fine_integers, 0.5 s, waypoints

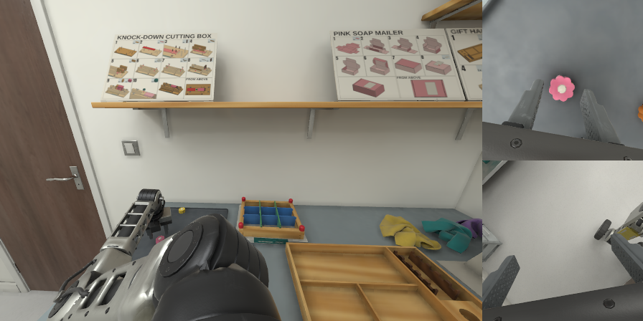R 272 -289 341, -32 -34 -88, -73 68 0, 110. L -182 675 53, -9 30 -95, 96 27 -1, 45. Base. Head 80 18. Camera 56 92 538, 17 94 -31, 98 -17 0
27246,-28918,34129,10672,-24602,2596,11000,-18164,67533,5340,-17368,-22857,-2747,4523,0,0,0,13955,3124

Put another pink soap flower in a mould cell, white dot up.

27254,-28910,34121,10672,-24602,2597,11000,-18119,67771,2673,-17366,-22869,-2748,4523,1,-3,-2,13941,3124
